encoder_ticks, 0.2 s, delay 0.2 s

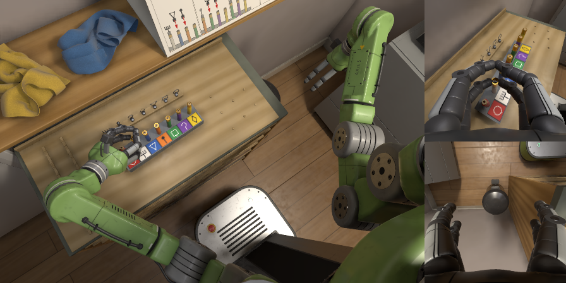R joints 42 -20 95 37 121 146 -10, 389 -470 75, 0 0 -100, 0 100 0, 126, tips 18 -74 147, 18 74 147, -18 74 147, -18 -74 147. L joints 28 -24 84 53 101 -126 65, 529 201 147, 41 -71 -58, -87 -50 0, 0, tips 18 5 146, 18 -6 146, -18 -12 146, -18 13 146. Torso joints 649. Base. Camera 252 188 894, 18 -21 -96, -56 -82 8
2521,1821,3124,2472,3429,3711,1932,126,18,-74,147,18,74,147,-18,74,147,-18,-74,147,2364,1776,3000,2650,3199,610,2783,0,18,5,146,18,-6,146,-18,-12,146,-18,13,146,649,0,0,2048

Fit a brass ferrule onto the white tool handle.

2521,1821,3124,2472,3429,3711,1932,126,18,-74,147,18,74,147,-18,74,147,-18,-74,147,2364,1775,2984,2652,3189,623,2763,0,19,-3,142,18,7,140,-18,2,141,-18,-1,141,649,0,0,2048
